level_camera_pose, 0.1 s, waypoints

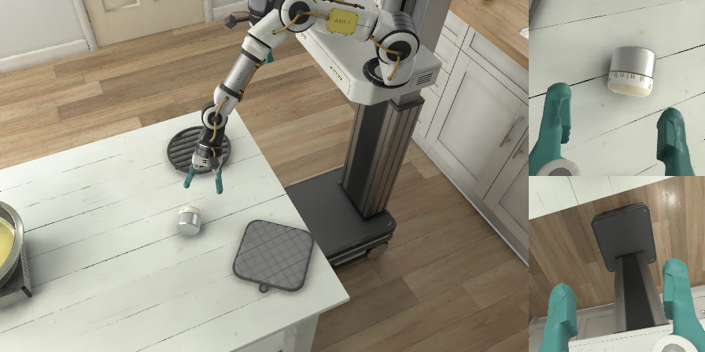R -2 774 1078, 0 100 0, -42 0 91, 72. L -156 969 752, -18 84 -51, -98 -14 11, 72. Camera 1092, 0 78 63, 100 0 0
R500693519500600500458500591072 L461742438482584449402486511072

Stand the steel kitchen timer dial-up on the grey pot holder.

L453752437478579443403474502072
